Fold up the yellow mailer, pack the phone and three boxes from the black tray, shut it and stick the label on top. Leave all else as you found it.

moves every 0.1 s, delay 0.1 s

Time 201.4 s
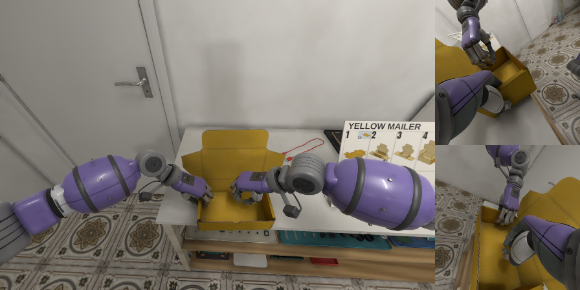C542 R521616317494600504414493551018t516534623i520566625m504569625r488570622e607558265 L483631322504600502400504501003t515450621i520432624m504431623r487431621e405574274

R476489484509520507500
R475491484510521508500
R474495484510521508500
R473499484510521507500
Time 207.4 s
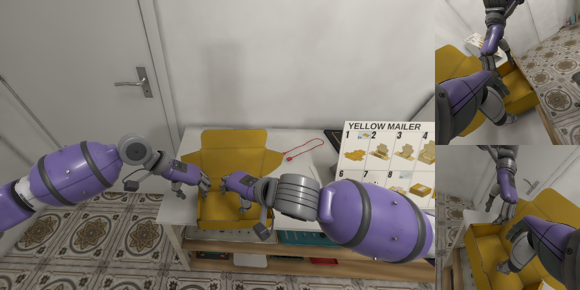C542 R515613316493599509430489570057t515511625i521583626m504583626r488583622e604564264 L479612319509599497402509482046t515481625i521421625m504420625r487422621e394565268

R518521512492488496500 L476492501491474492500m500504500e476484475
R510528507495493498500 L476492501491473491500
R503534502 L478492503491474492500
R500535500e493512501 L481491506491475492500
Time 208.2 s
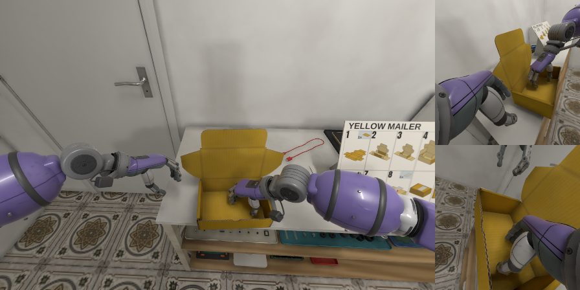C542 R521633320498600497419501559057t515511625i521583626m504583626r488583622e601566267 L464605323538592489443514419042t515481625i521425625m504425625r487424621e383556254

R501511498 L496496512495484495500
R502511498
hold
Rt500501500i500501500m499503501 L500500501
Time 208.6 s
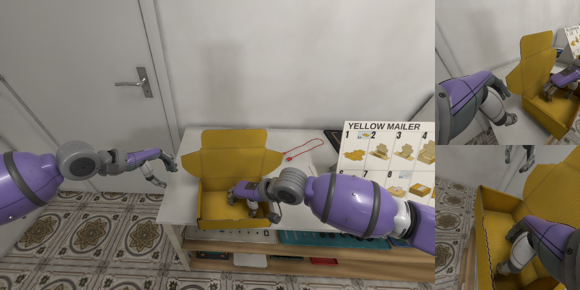C542 R521635320498600498419499559056t515510624i521582626m504581625r488583622e600568267 L462603329547588492465511407042t515481625i521425625m504425625r487424621e382556254

Ri500502499m499504501 L500500502500499499500t500497500i500502500m500503500r500502500
L498498510497491497500t500492500i500507500m500508500r500508500
Rm499505501 L497496518494484495500t500488500i500511500m500512500r500511500
Rt500502500 L496495521493480494500t500488500i500511500m500512500r500511500
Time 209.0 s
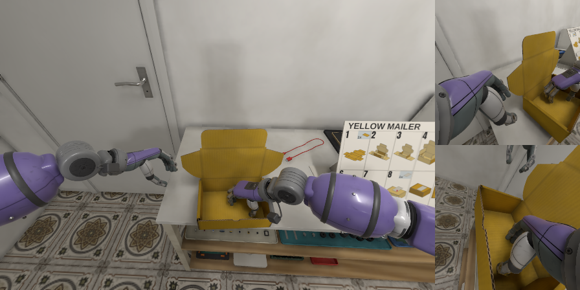C542 R521635320498600498419500558057t515510624i521583625m504581624r488583622e600568267 L462602331550586494473509404032t515477625i521429625m504430625r487429621e383557255

Ri500499501m499506502 L497495522493480494500t500490500i500511500r500511500
L502496525495483495500t501490497i500505499m500503499r500506500
Rt501502500 L508496527496487497500t500499500i500501500m500502500r500501500
Rm500507502 L518497524498493498500t500497499i500502500m500501500r500501500e517513522
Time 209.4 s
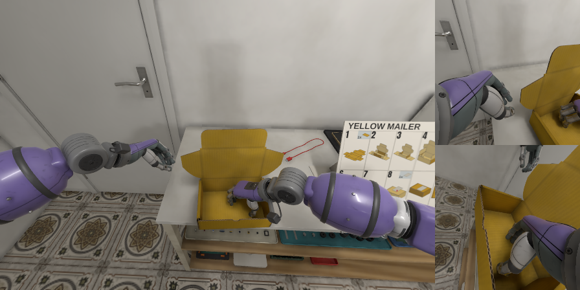C542 R521635320498600498419499558057t515510624i521583625m504581625r488583622e601568267 L462600341558581501500501400008t516463623i521441625m504439625r487440621e387562259

L526498519t501484494i499511497m500506498
Rt501503501 L527499508t500500501i500501500m500502500
Rm500507502 L524499497502500501500t500497499i500502499m500502499r500501500
R502511498i500498500m500508502 L513501485505500502500t502487495i500508497m500504499
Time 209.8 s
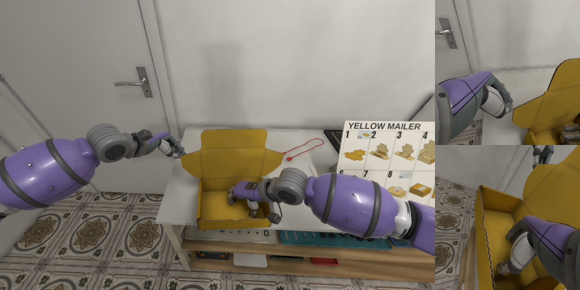C542 R521635320498600498419499558057t515510624i521583626m504581625r488583622e601568267 L472599347559581502504500400000t515458623i521444624m504443624r487441621e394567266

L503502475509501502500t500506502i500499501m500499501
Rm499508502 L501501471512502502500t499511503
L507500472515503503500t499514504
Ri500498499m499509502 L515501475517503504500t500510502
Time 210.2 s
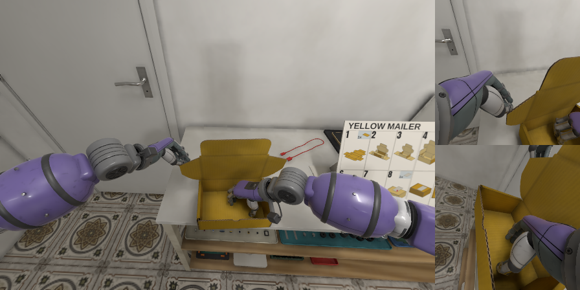C542 R521635320498600498419500559057t515511625i521583626m504581625r488583622e601568267 L475599337556582514502515401004t515462624i521443625m504443625r487441621e389568257

L521501481517501504500t501507501i500499500
L526500489517498507500
Rt501503500i500501501 L529500497518495509500t502503501
Rm500509503 L528501505517492511500t503502501e538539505
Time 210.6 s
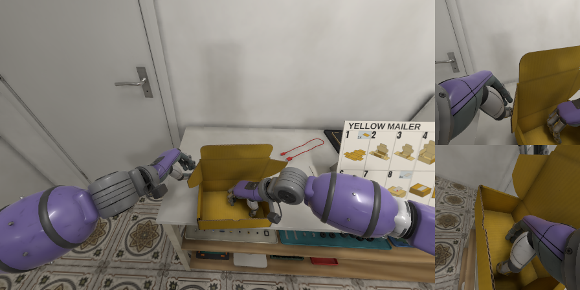C542 R521635320498600498419500558056t515511625i521581625m504582625r488583622e601567267 L483598331548580535500540408011t513468625i521442625m504442625r487442621e397581253

Rm501510503 L528502509515490512500t503500501e544536508
Ri500501500 L528501511514490512500t503499500
L528502513514489512500
Rm502509502 L525502514513489511500t502498500i501502500
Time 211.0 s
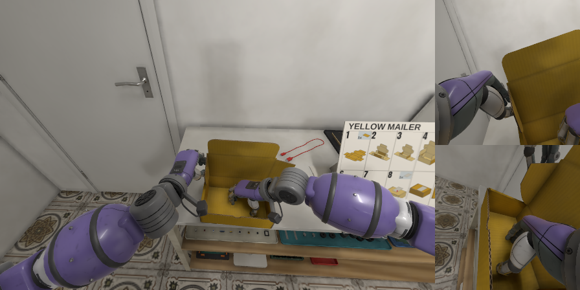C542 R522635321498600499419499559058t514509625i521582626m503583625r488583622e601568266 L491599336526576559505560420012t515468625i520440626m504442625r487442621e415595256

Rt502506500 L522502515512490510500t501498500i501503500
Ri500497500m502501501 L518502513509492509500t500498499i502504499
Rt502513499i500493499m501496499 L514502509506495506500t499498499i502505499
Rt503521498i500489499m501492499 L509501505503498503500i502506499
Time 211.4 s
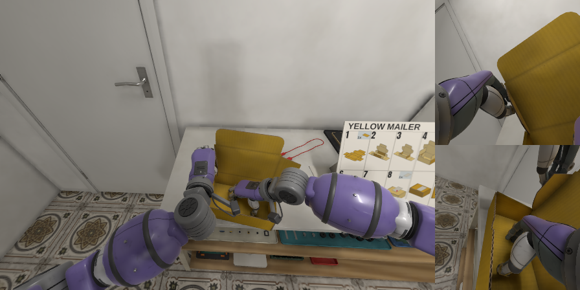C542 R522635321498600499419499559060t513508624i521581625m503585625r488583622e601568267 L497599342505568573508573432010t517465625i520440626m504442625r487442621e429600259

Rt504523497 L506502502501500502500t499499500i502505499
Rt504518498i500497500m501496500 Li501505498
Rt503508499i500501500m500500501 L504502500
Rt501496501i501505501m500503501
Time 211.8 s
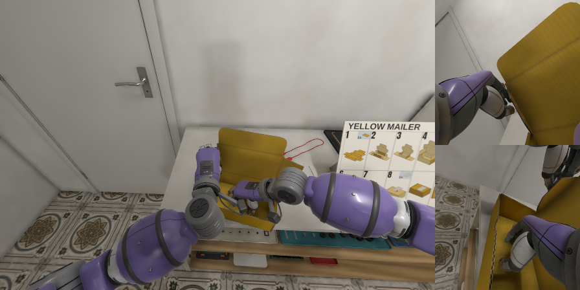C542 R521635321498600498419499559034t515526622i520573624m504577624r488583622e601568267 L498599343503566575508575434007t516464624i522443625m504442625r487442621e431601259

Rt500492502i501506501
Rt500490502i501507501m500504501
Rt500489502i501508501 L501502500498502500500t499503500i500498500m500497500r500497500
Rt500488502m500505501 L491501501494509500500t499509500i501491500m500492500r500492500e473488505
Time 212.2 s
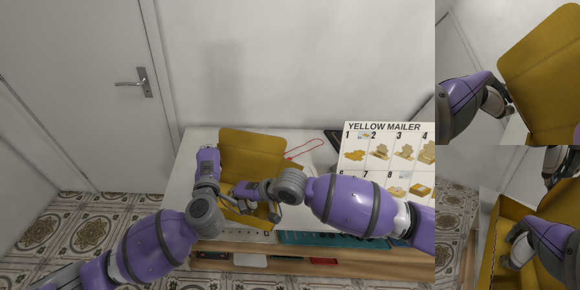C542 R521635321498600498419499559035t515526622i521574624m504577624r488583622e601568267 L498599343503566575507574433006t516464624i522444625m504442625r487441621e430601259

R501511496t500487502i500507501 L480500501489517499500t500514500i501484500m500487500r500489500
L474498502486520499500t500512500i501482500m500488500r500489500
R501512497i500506501 L475498502485520498500t500508500i499489500r500492500
L479499505484519497500i498497501
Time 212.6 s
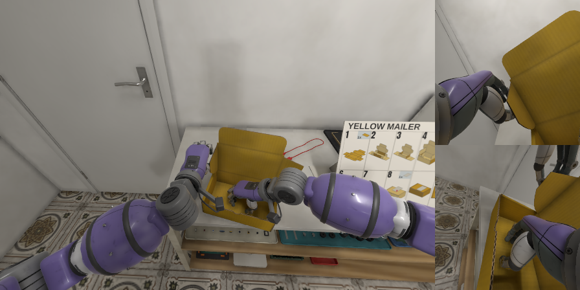C542 R521635321498600498419499559038t515524623i521576625m504579624r488583622e600568267 L490599343520577560491563423035t515477625i523427625m504429625r487429621e408588261

R502513496 L483501507484518495500i499502501
L485502509483517493500
L486503510482516493500
L489502510484514493500e483457516
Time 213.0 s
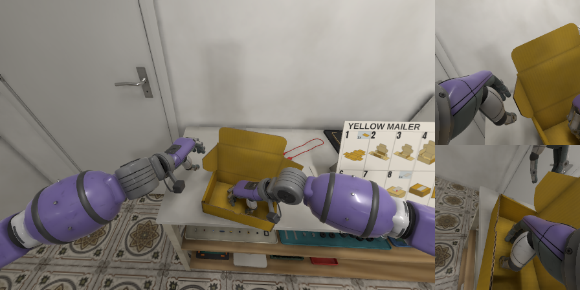C542 R521635321498600498419499559039t515524623i521576625m504580624r488583622e600568267 L484599344539586533474545414038t515480625i521427626m504427625r487426621e395570265

L490502510486513493500e488458517
Rt500488501 L491503510486511494500e494463517
L492503511486507493500e501477514
L494503511486505492500e505494510
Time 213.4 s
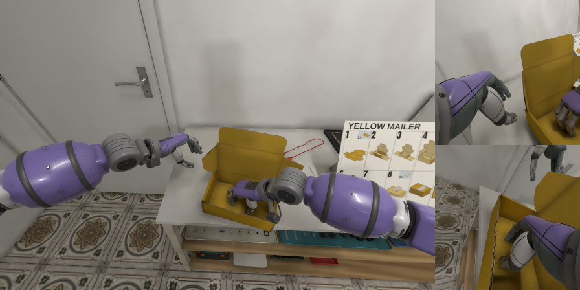C542 R520635321497600498419499559039t515523623i521576625m504580624r488583622e600568267 L480600346551586506462529412038t515480625i521427626m504427625r487426621e393556272

Rt500489502 L498504511485502490500e510509508
L502504511483499488500
L504504511482496487500
L506505510482493487500
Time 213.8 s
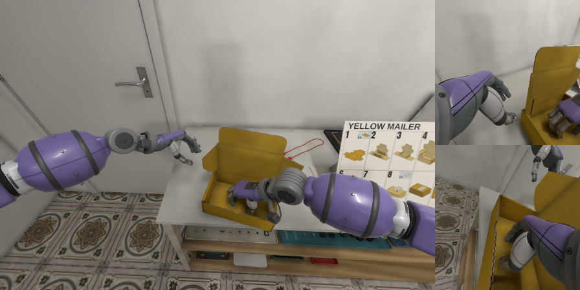C542 R521635321497600498419499559041t515522623i521576625m504580624r488583622e600568267 L480601350564575487464514408038t515480625i521427626m504427625r487426621e397560275

L511505507485493489500
L516504503489495492500
L521502499495497496500
L525502495
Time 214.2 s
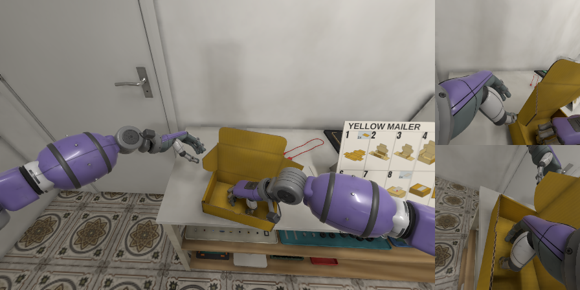C542 R520635321498600498419499559041t515522623i521576625m504580624r488583622e600568267 L486602352576562479473500404038t515480625i521427626m504427625r487426621e401563278

L528501494
L527500494
L517500496t501500500
L507501499
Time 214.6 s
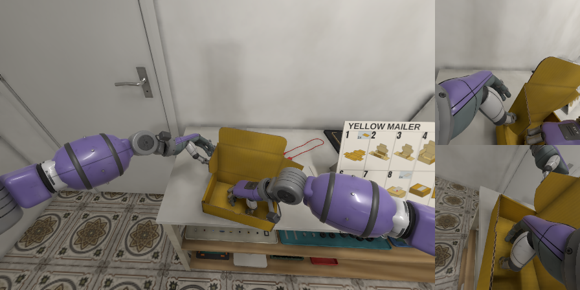C542 R520635321498600498419499559041t515522623i521576625m504580624r488583622e600568267 L497602349576561479474500404038t513480624i521427626m504427625r487426621e404563281

hold
Lt502499500
Lt503499500
hold
L503500500e500496503
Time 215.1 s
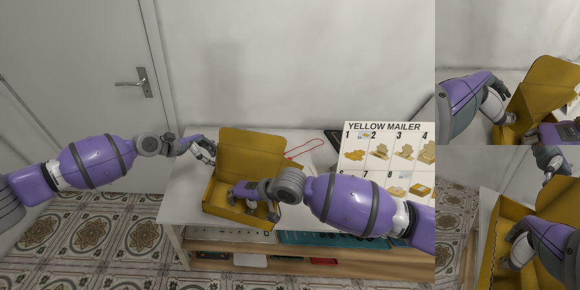C542 R521635321498600498419499559041t515522623i521576625m504580624r488583622e600568267 L498602349576561479474500404038t514480624i521427626m504427625r487426621e404563281

L508500499
L513500498
L515501497
L515501496t503500500
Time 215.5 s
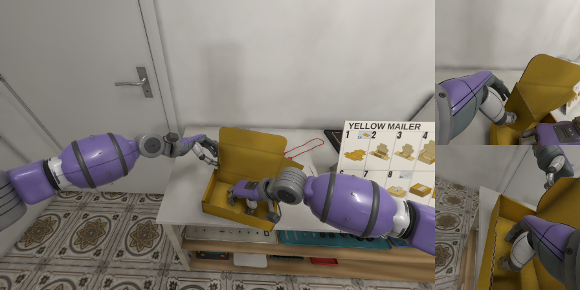C542 R521635321498600498419499559041t515522623i521576625m504580624r488583622e600568267 L501602348576562479474500404037t515479624i521427626m504427625r487426621e406562283

L516501495
L513500497
L507500500t502500500
hold
